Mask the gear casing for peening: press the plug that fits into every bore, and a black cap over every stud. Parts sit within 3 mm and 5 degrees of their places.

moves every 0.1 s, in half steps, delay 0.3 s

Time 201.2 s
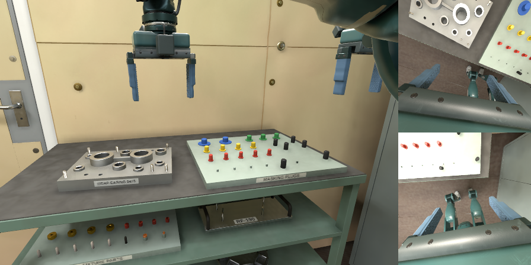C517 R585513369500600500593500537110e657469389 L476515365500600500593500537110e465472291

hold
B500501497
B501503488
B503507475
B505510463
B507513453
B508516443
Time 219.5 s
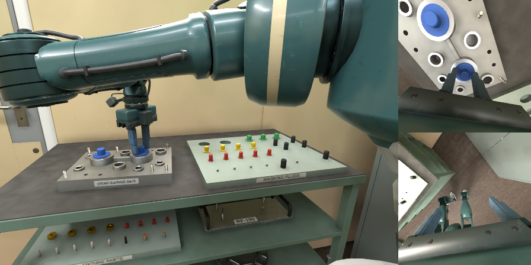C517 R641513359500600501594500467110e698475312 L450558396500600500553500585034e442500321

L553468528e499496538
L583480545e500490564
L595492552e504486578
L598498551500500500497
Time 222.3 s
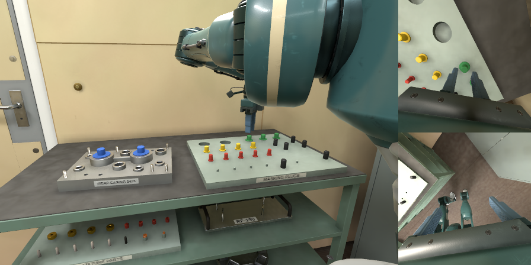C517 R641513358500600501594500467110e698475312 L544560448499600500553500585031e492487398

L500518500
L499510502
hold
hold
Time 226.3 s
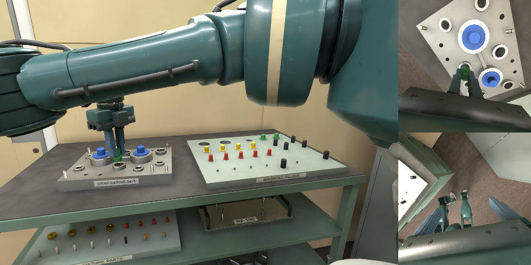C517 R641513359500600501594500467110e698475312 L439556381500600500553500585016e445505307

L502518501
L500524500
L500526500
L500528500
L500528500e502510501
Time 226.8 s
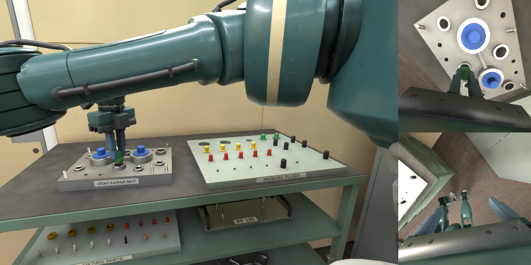C517 R641513359500600501594500467110e698475312 L439558382500600500553500585016e445505307

L500526500
L500526500
L500514500
L500500500
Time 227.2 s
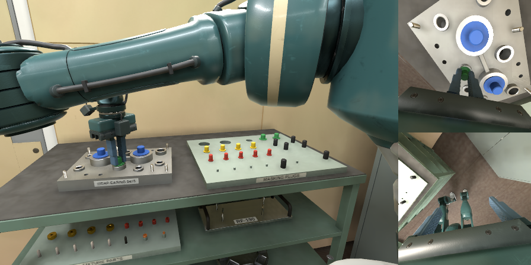C517 R641513358500600501594500467110e698475312 L439561382499600500553500585016e445506307

L500496500
hold
hold
hold
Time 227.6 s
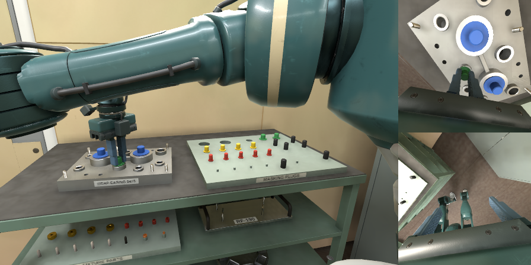C517 R641513359500600500594500467110e698476312 L439561382500600500553500585016e445505307

L500496500498500499515
hold
hold
L500500500500500500500
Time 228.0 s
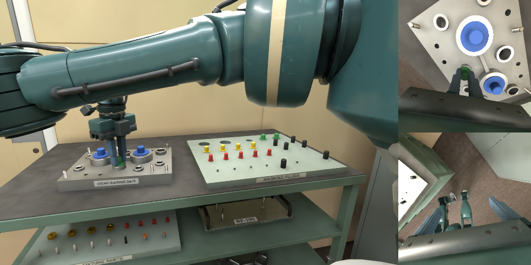C517 R641513359500600501594500467110e698475312 L439561382500600500553500585020e445505307

L500498500
L500482500
L505464503e500502504
L531456518
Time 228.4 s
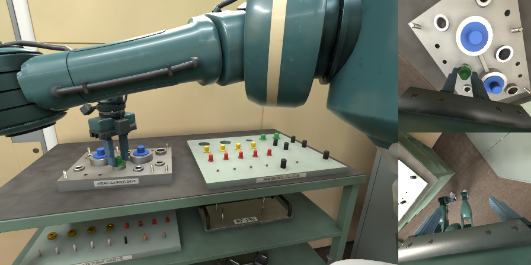C517 R641513359500600501594500467110e698475312 L439561382500600500553500585031e445505307

L561460535
L583476545
L591490550e490494561
L597498553
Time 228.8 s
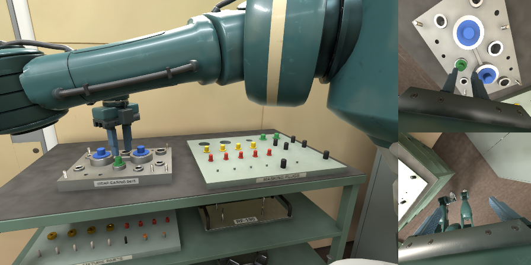C517 R641513358500600501594500467110e698475312 L445552386500600500553500585031e444504311

L596500554
L596502554
L596500554
L595500552
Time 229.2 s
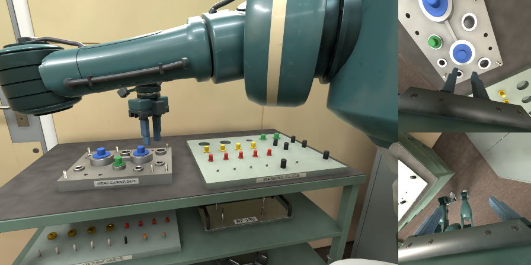C517 R641513359500600501594500467110e698475312 L465551397499600500553501585031e442501326

L595500552
L594500553
L596500554
L596500554
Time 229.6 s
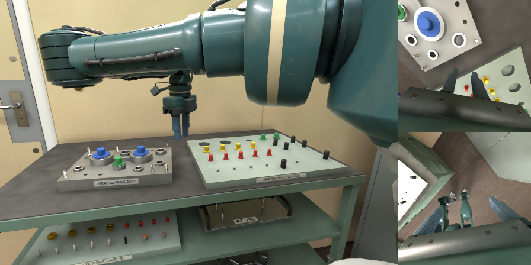C517 R641513359500600501594500467110e698475312 L486551409499600500553501585031e444493347

L594498553e556464592
L594498553e562462586
L594498553e569468581
Re499494497 L597500553e576480578
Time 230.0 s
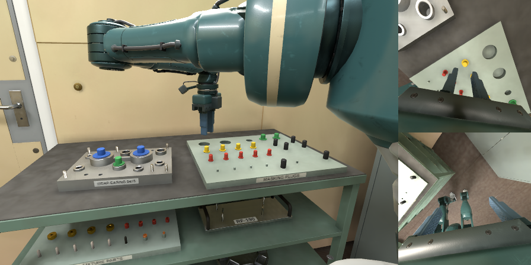C517 R641513359500600501594500467110e698475312 L506551421499600499553501585031e454486368

L597500553e581486572
L594500553e587490566
L594500553e591496559
L596502554e597500553
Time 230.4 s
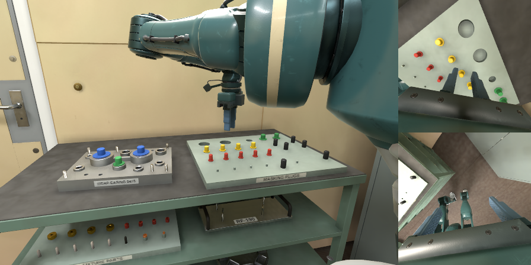C517 R641513359500600501594500467110e698474312 L527551433499600500553501585031e471481386

L592506552e597502544
L585516548
L575528543
L550534529
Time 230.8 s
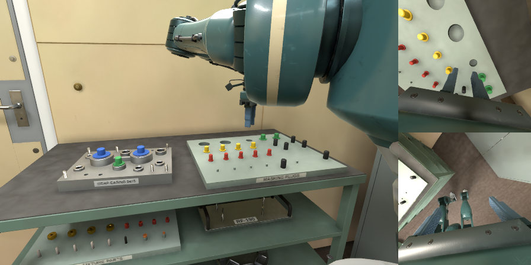C517 R641513359500600501594500467110e698475312 L547552445499600500553501585031e491480398

L525532517
L508518507
hold
hold
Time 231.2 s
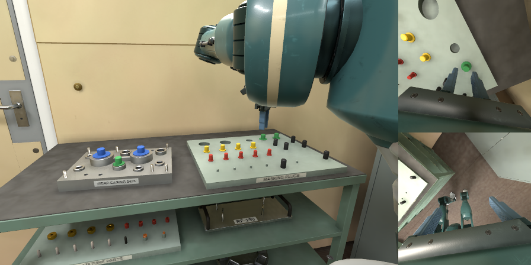C517 R641513359500600501594500467110e698475312 L559558451500600500553500585031e506485402

hold
hold
L499522502
L499542502
L500544500
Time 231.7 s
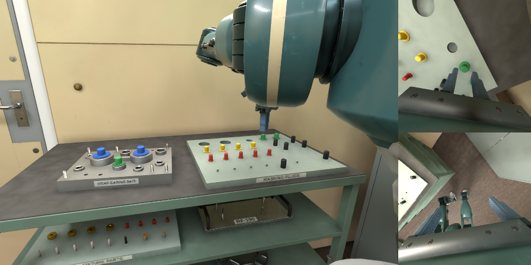C517 R641513359500600501594500467110e698475312 L559559451500600500553500585031e506485402

L500530500500500500469
L500516500
L498508499
hold
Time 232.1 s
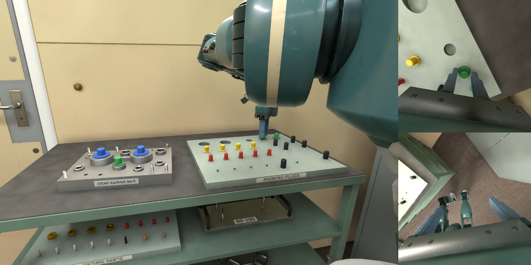C517 R641513359500600501594500467110e698475312 L559566452500600500553500585025e507489402

hold
L500486500
L497464498
L479442493
L456432484
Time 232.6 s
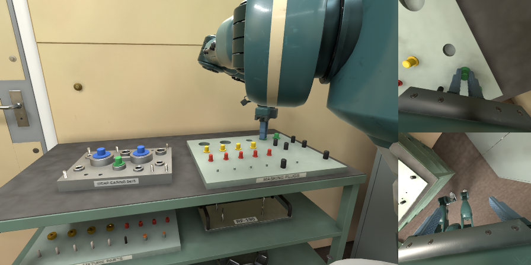C517 R641513359500600501594500467110e698475312 L559567452500600500553500585015e507489402

L430438477
L414454469
L404468466
L401476464e412488457
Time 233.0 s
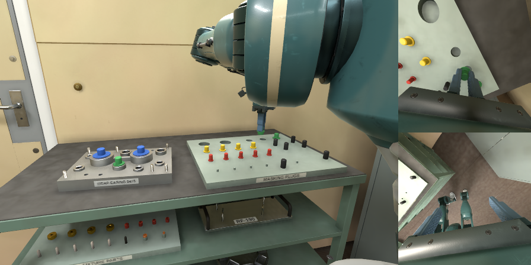C517 R641513359500600501594500467110e698475312 L552555449500600501553499585015e495482399

L399484463e412490448
L399492463
L399498463
L400500466
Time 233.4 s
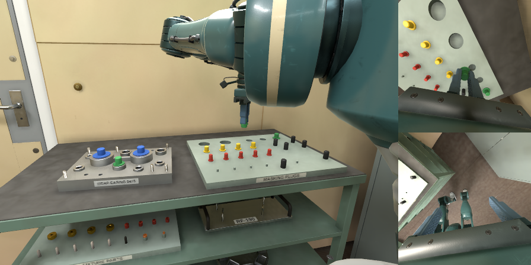C517 R641513359500600501594500467110e698475312 L532548442500600501553499585015e476479389

L398500465
L399500463
L399500463
L401500464
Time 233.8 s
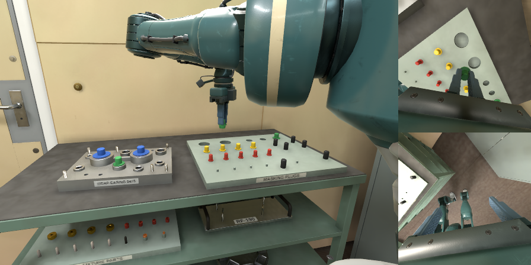C517 R641513359500600501594500467110e698475312 L510547433500600500553500585015e459483375

L400500466
L398500465
L399500463
L399500463
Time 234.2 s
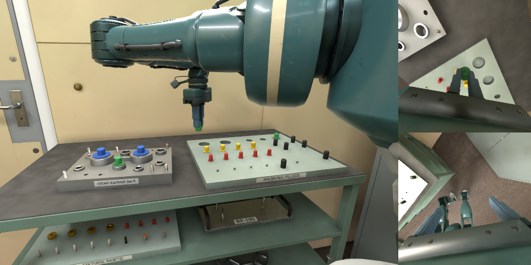C517 R641513359500600501594500467110e698475312 L488547425500600500553500585015e449489359

L401500464e483528437
L400502466e488532440
L400504466
L401510464
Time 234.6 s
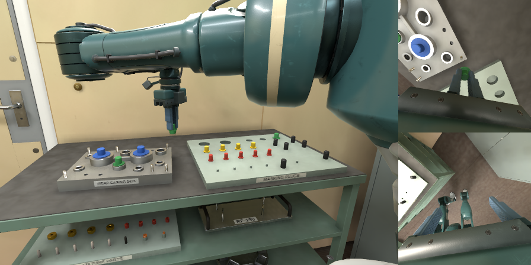C517 R641513359500600501594500467110e698475312 L466547417500600500553500585015e443495344

L409520466
L422528472
L448532482
L473530491
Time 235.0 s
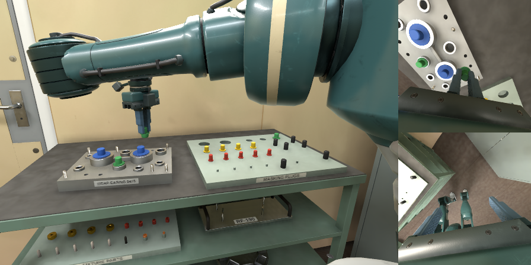C517 R641513359500600501594500467110e698474312 L445549409500600500553500585015e442499333

L489518499
L497506498
Le501508498
hold
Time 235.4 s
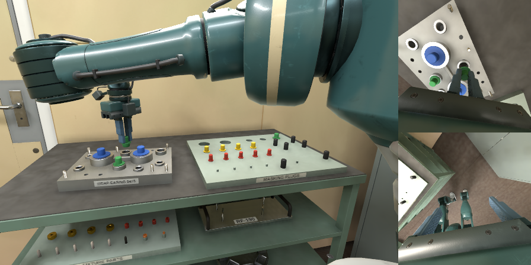C517 R641513359500600501594500467110e698474312 L435555405500600499553500585016e442500331

hold
L502508501
L503516502
L502524501
